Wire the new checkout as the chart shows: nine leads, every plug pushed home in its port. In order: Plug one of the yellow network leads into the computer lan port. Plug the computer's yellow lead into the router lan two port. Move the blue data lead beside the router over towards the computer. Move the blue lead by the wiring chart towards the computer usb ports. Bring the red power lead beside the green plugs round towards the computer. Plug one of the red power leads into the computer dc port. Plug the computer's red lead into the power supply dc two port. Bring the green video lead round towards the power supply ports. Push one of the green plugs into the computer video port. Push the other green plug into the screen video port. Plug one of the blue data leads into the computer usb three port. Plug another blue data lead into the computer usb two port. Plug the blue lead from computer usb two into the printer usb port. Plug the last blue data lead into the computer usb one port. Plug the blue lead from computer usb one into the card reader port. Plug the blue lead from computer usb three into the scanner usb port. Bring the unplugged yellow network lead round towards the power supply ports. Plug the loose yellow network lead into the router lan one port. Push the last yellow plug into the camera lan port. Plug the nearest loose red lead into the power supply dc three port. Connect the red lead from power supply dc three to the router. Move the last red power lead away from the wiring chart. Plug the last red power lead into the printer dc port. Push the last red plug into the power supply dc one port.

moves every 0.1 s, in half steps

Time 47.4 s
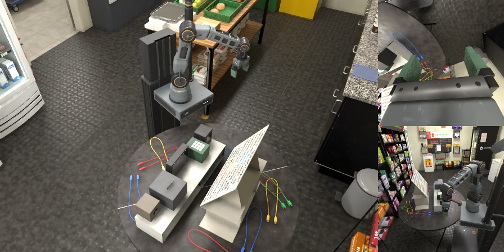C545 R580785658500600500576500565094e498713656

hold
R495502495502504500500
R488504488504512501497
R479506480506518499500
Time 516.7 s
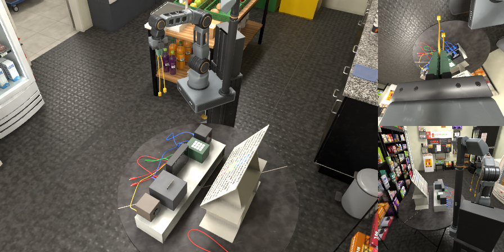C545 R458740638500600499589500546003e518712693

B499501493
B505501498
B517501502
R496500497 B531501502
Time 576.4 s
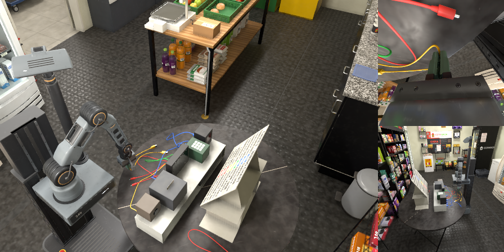C545 R412869534500600500427500432003e392739513

R500500500
hold
hold
R501502496
R501506494500498500500
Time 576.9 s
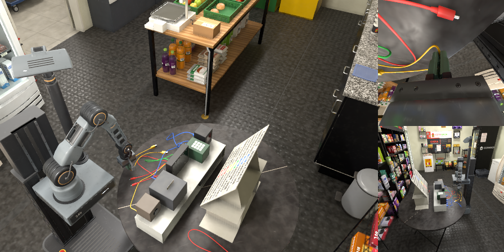C545 R412869534500600500427500432003e392739513

R503508494
R503508494
R503508494
R503508494498500500500
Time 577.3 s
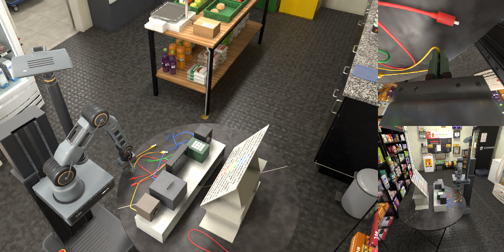C545 R413871533500600500427500431003e393741513

R503508496
R503506496
hold
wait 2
R500502500500500500521
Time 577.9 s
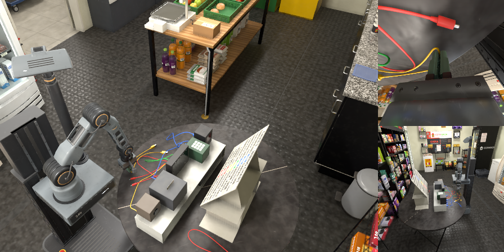C545 R413872532500600499427499431003e394742514

hold
R500500500
hold
hold
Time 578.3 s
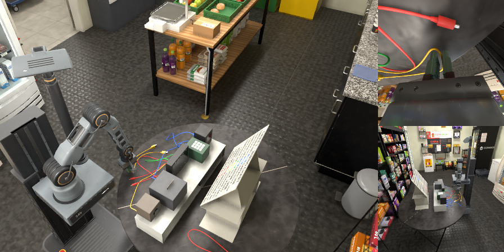C545 R413872532500600499427499431015e394742514

hold
hold
hold
hold
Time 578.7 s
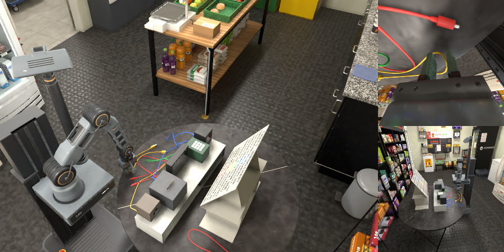C545 R413872532500600499427499431024e394742514

hold
hold
hold
hold
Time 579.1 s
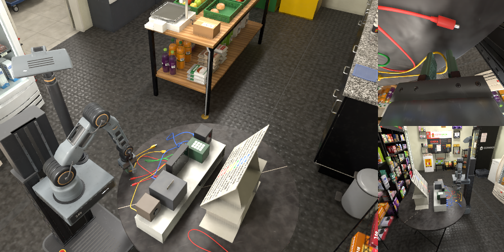C545 R413872532500600499427499431024e394742514

R500490500500498500500
R500478500500496500500
R502470502500496500500
R505468505500494498500
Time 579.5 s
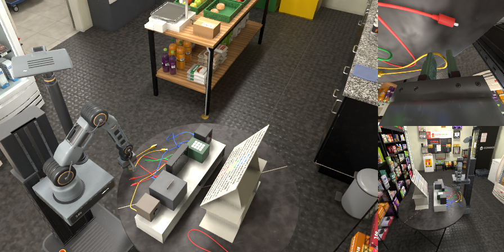C545 R413868532500600499429500430024e393739512

R507468509501490494500
R510468514500488490500
R512470516498486488500
R512474514498484488500
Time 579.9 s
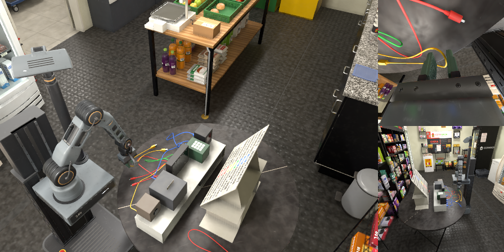C545 R415861535507600499436504423024e388734510

R510480512500486488500
R508484511500490490500
R505490507
R502496502500498498500
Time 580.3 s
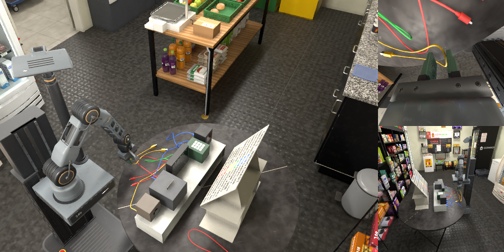C545 R417857537514599499442508419024e385732509

hold
hold
R495490493500498500505
R494476489500496500504
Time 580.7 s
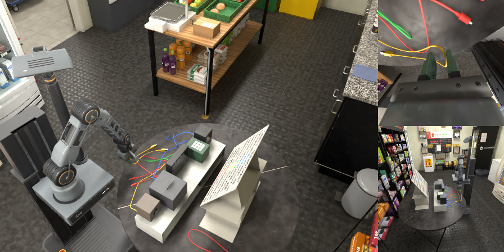C545 R417857537514599500443508418024e385731509

R498460489498490498500
R505450495495486493500
R515446507494482487500
R524450516493480483500
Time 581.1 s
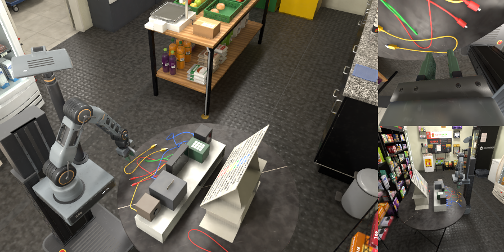C545 R418846536520598499453509412028e379725503

R530466525489480480500
R537484532489482478500
R541498537490484476500
R541504535490486474500
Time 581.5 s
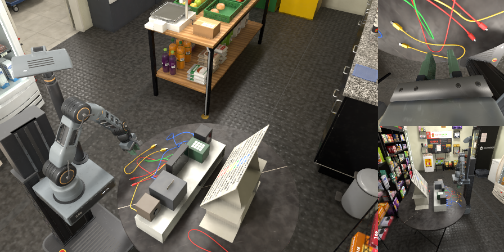C545 R426842543536593495467508406028e378726506

R541504537490486474500
R543504537490484474500
R543504537490484474500
R543504535490484474500
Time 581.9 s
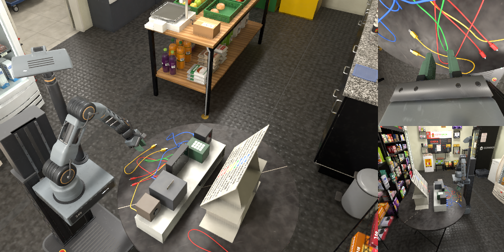C545 R435843551554584493479505402028e380732513

R545508538492484474500
R544514540492486476500
R544520540494486477500
R544528540496488475500
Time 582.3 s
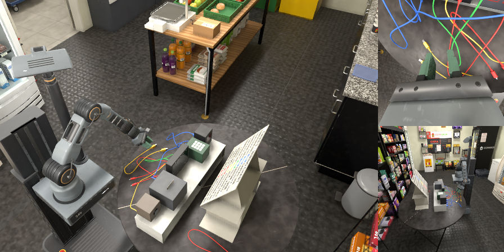C545 R446846559569572495491501400028e384741521

R545534538498490477500
R543538535497490479500
R537540532499490482500
R531542531501492484500
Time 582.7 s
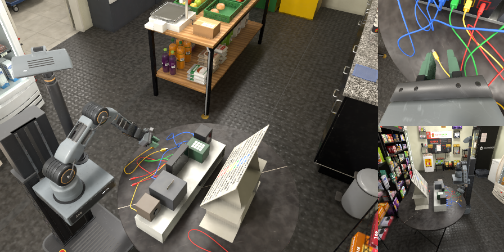C545 R455854568580560499499500400028e389754528

R526538527500494486500
R523532522500494488500
R519524517500494490500
R516518513501496492500
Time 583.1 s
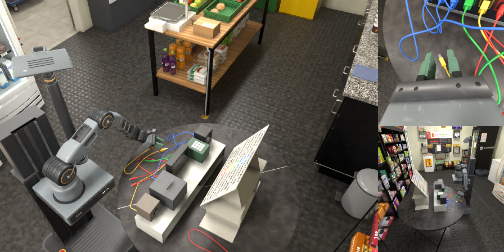C545 R460861573586552503504499400028e392765532

R509510506
hold
R498500500
hold
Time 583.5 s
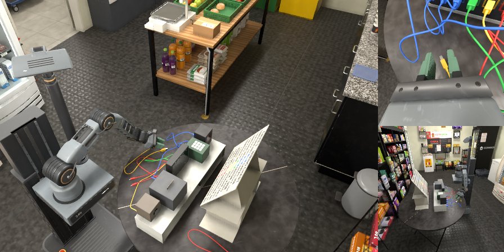C545 R462862574586550504504500400028e392767532

hold
hold
R500508500500488498503
R500518500500476498500
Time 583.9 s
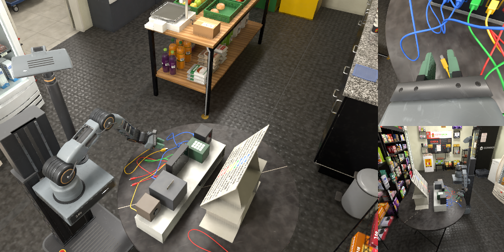C545 R462863574586549509511500401028e393767532

R500524498498472500500
R498524498498472500497
R498524498500478500500
R498522498502490500492
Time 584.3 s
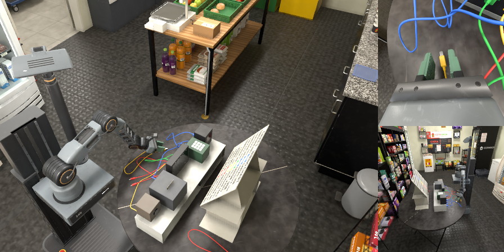C545 R461869574583550524528499404031e396768530

R500518500500496500500
R500516500
R500514500
R500510500
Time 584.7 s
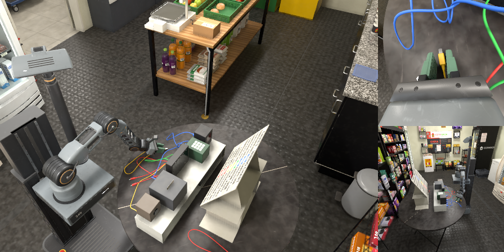C545 R461872574583549525529499404023e397771531

hold
hold
hold
R500500500500500500477
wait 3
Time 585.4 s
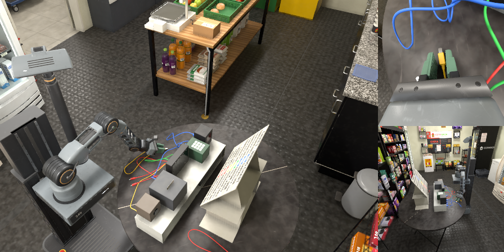C545 R461872574583550525529499404017e397772531

hold
hold
hold
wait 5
R498486498
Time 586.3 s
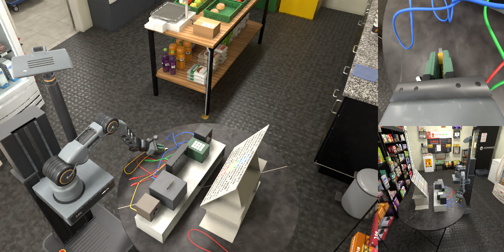C545 R461872574583549525529499404012e397772531

R499470496
R499456494
R498446489
R492440485498502502500
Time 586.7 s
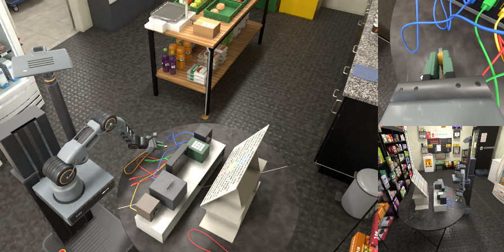C545 R461863572583550525529499404012e396763529

R485440477492506501500
R478452462484510501500
R472468449477514502500
R469476440475516502500
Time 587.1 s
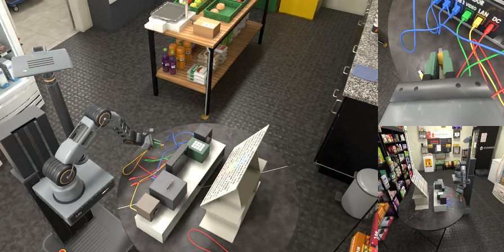C545 R456853564584553514523489403012e391751525

R467476438473518502500
R467478438471518501500
R468480436471518501500
R468478434473518504500
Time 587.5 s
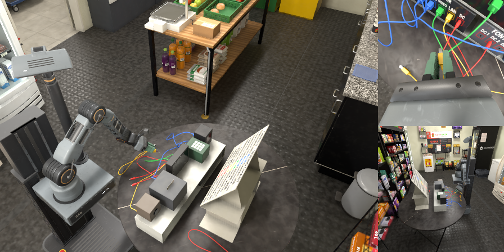C545 R449848550583555492511470405012e386745523

R468478436473518504500
R468478436471518501500
R468478434471518501500
R470482434473518504500
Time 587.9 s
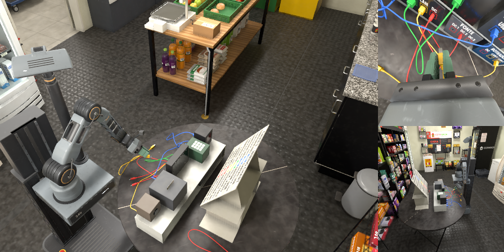C545 R441843536580553470500451413012e383740521

R472486437473516504500
R476494437471516503500
R480498436471516505500
R486506435470514507500
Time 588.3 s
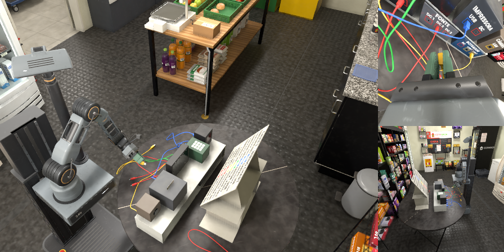C545 R436841522573547451492434425012e382739520

R490514436470512507500
R494522438472512508500
R495526441472512510500
R498528439472510510500
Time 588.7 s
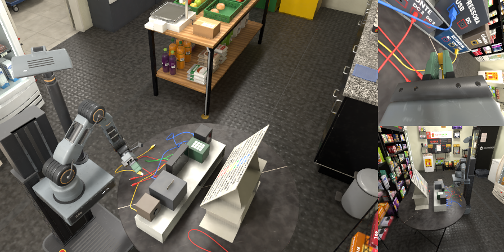C545 R434845508565539435491419443012e388744521

R500530439472510510500
R500530439472512510500
R500528439474510510500
R498528439474510510500
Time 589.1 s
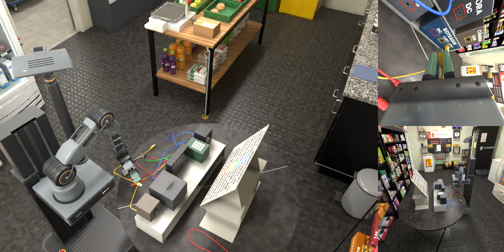C545 R434852495556529423494408462012e396754522

R497528441472510510500
R501528441472510510500
R505528444474510510500
R516526450479506507500
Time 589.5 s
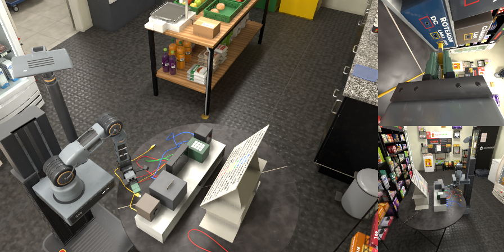C545 R434858481548516414500402482012e406766520

R527524458483502505500
R529518468489500504500
R526514478493498503500
R521510483496498501500
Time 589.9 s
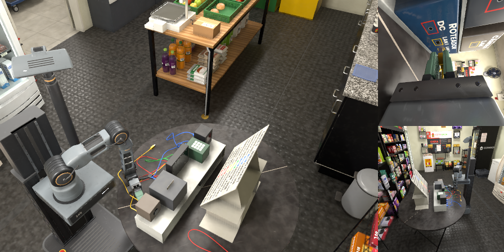C545 R440862474547509412503400492012e413773515

R516508488496500501500
hold
hold
R500500500
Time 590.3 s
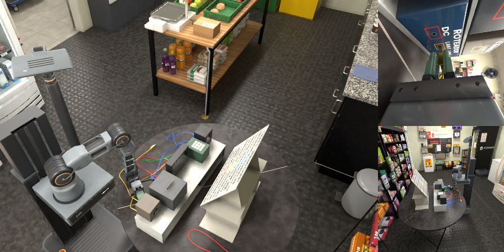C545 R442863472547507412504400494012e415775513

hold
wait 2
R503500496
R503502494
R503502494
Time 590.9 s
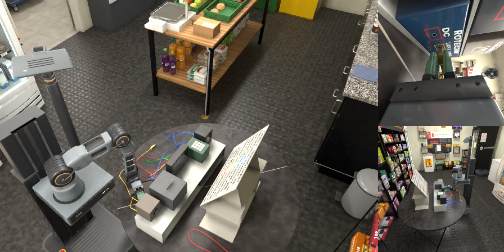C545 R442864472547507412504400494012e415775513

R503502496
R505502495
R505502495498498502500
R505500497
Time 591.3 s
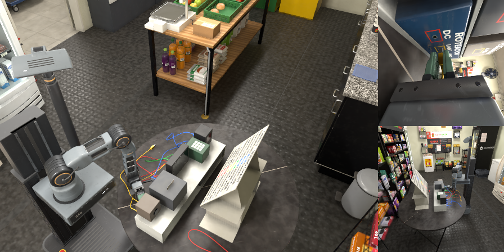C545 R443864471547507412504400495012e416776512

R505502495500500500500
R507502495500500500500
R507502495
R509502493500500500500
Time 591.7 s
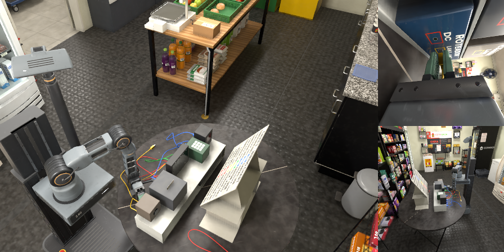C545 R444864470547506412504400495012e416777511

R509502493
R511502494
R511502494500498500500
R511502492
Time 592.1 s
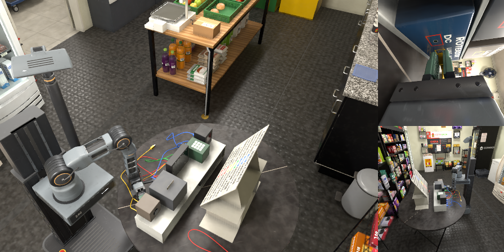C545 R445864470547505412503400496012e417777511

R513502492500498500500
R511502492
R511500492
hold
